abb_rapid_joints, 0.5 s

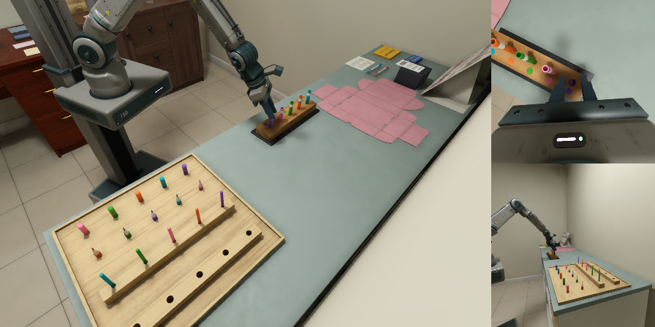R joints -26 41 -17 97 37 17 -31, 687 155 107, 47 11 -88, 24 -97 0, 28. Torso joints 517. Camera 942 -565 657, -30 61 -73, 89 46 2
MoveAbsJ [-25.9,41.1,-16.8,97.4,37.1,16.5,-31.3], vmax, fine, tool0;
g_MoveTo 27.7;
Set_torso [517.3];

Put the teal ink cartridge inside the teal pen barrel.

MoveAbsJ [-18.9,35.8,-16.5,102.1,37.3,17.2,-35.3], vmax, fine, tool0;
